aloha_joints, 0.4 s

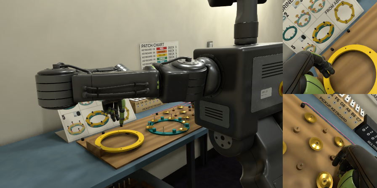R joints 89 65 -107 101 63 -41 39, 526 -312 45, 0 -1 -100, 98 20 0, 29, tips 16 16 107, 16 78 107, 6 43 74, -10 40 66, -22 39 59. L joints 103 77 -104 137 57 -70 67, 401 266 141, 0 0 -100, -100 0 0, 37, tips 15 -21 124, 24 -73 125, 7 -73 125, -10 -40 66, -21 -39 60. Torso joints 399. Base. Camera -398 610 439, 84 -49 -22, -51 -86 -7
[1.796, 1.339, -1.819, 2.384, 0.999, -1.213, 1.164, 0.39, 0.015, -0.021, 0.124, 0.024, -0.073, 0.125, 0.007, -0.073, 0.125, -0.010, -0.040, 0.066, -0.021, -0.039, 0.060, 1.558, 1.136, -1.868, 1.770, 1.095, -0.718, 0.675, 0.30, 0.016, 0.016, 0.107, 0.016, 0.078, 0.107, 0.006, 0.043, 0.074, -0.010, 0.040, 0.066, -0.022, 0.039, 0.059, 0.399, 0.000, 0.000, 0.000]

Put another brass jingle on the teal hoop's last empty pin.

[1.797, 1.340, -1.819, 2.385, 0.999, -1.214, 1.164, 0.39, 0.015, -0.020, 0.124, 0.023, -0.073, 0.125, 0.007, -0.073, 0.125, -0.010, -0.040, 0.066, -0.021, -0.039, 0.060, 1.494, 1.127, -1.876, 1.725, 1.052, -0.653, 0.686, 0.31, 0.016, 0.016, 0.107, 0.016, 0.078, 0.107, 0.006, 0.043, 0.075, -0.010, 0.041, 0.066, -0.021, 0.040, 0.059, 0.399, 0.000, 0.000, 0.000]
